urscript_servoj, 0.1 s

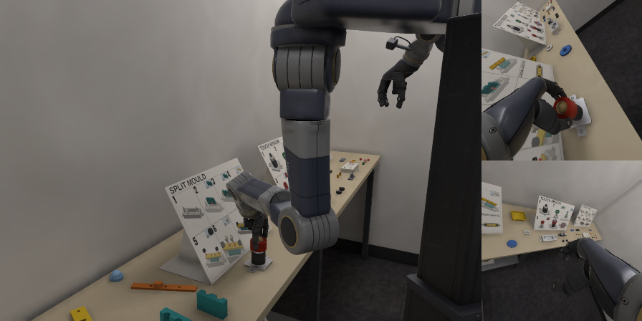R joints 66 81 -57 117 69 -96 40, 448 -268 484, 0 0 -100, 100 0 0, 52, tips 15 13 124, 24 80 126, 6 80 125, -10 40 66, -21 39 59. L joints -40 2 48 84 27 -59 -51, 451 166 77, 0 0 -100, -82 57 0, 44, tips 15 -17 125, 25 -75 126, 6 -76 126, -10 -42 56, -22 -42 51. Torso joints 769. Base. Camera -525 510 580, 93 -28 -23, -28 -96 0
servoj([1.1562, 1.4068, -1.0022, 2.0340, 1.2038, -1.6810, 0.6947]) # right
rq_move(116) # right
set_thumb([0.015, 0.013, 0.124]) # right
set_index([0.024, 0.080, 0.126]) # right
set_middle([0.006, 0.080, 0.125]) # right
set_ring([-0.010, 0.040, 0.066]) # right
set_little([-0.021, 0.039, 0.059]) # right
servoj([-0.6951, 0.0269, 0.8338, 1.4698, 0.4710, -1.0376, -0.8961]) # left
rq_move(139) # left
set_thumb([0.015, -0.017, 0.125]) # left
set_index([0.025, -0.075, 0.126]) # left
set_middle([0.006, -0.076, 0.126]) # left
set_ring([-0.010, -0.042, 0.056]) # left
set_little([-0.022, -0.042, 0.051]) # left
set_torso([0.769])
set_base([0.000, 0.000, 0.0000])

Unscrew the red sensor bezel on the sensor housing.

servoj([1.1565, 1.4065, -1.0025, 2.0349, 1.2029, -1.6807, 0.6952]) # right
rq_move(117) # right
set_ring([-0.010, 0.040, 0.067]) # right
servoj([-0.7723, -0.0736, 0.7334, 1.5344, 0.2563, -0.8632, -0.3473]) # left
rq_move(179) # left
set_thumb([0.019, -0.057, 0.111]) # left
set_index([0.022, -0.054, 0.120]) # left
set_middle([0.006, -0.054, 0.118]) # left
set_ring([-0.011, -0.043, 0.056]) # left
set_little([-0.021, -0.041, 0.051]) # left
set_base([0.000, 0.000, 0.0001])
